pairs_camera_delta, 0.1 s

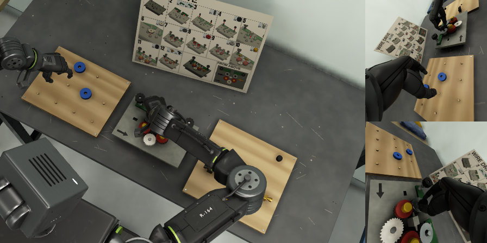R -103 -22 1401, -9 34 94, -30 -91 30, 6, tips 13 27 104, 13 53 105, 5 38 52, -8 36 47, -18 35 43. L -375 -133 1361, -7 36 93, -95 26 -18, 28, tips 12 -12 104, 12 -67 105, 5 -37 62, -8 -34 55, -18 -33 50. Base. Camera 1396, 8 -36 -93

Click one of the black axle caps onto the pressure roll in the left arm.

R: position x=+0 y=+2 z=+7 grip=-6 thumb thumb_x=+1 thumb_y=+9 thumb_z=-2 index index_x=+1 index_y=-9 index_z=-3 middle middle_x=+0 middle_y=+0 middle_z=+0 ring ring_x=+0 ring_y=-1 ring_z=+0 little little_x=+0 little_y=+0 little_z=+0 | L: position x=+0 y=+0 z=+0 rotation rx=+0.0 ry=-0.1 rz=+0.0 grip=+1 thumb thumb_x=+0 thumb_y=+0 thumb_z=+0 index index_x=+0 index_y=+0 index_z=+0 middle middle_x=+0 middle_y=+0 middle_z=+0 ring ring_x=+0 ring_y=+0 ring_z=-1 little little_x=+1 little_y=+0 little_z=-1 | base forward=+0 left=+0 turn_left=+0.0
